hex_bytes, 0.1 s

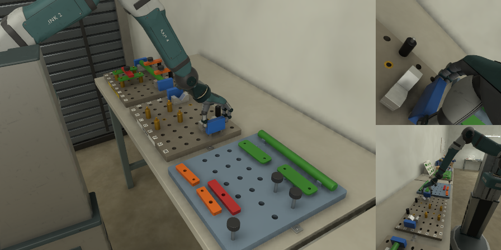R 67 598 940, 0 100 -2, 89 1 46, 71, tips 15 5 125, 24 91 126, 7 91 125. Base. Camera 1529, -3 54 84, 100 6 0

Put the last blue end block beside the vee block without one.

8057F782D8008008006AE800800800800800800800800800800800800
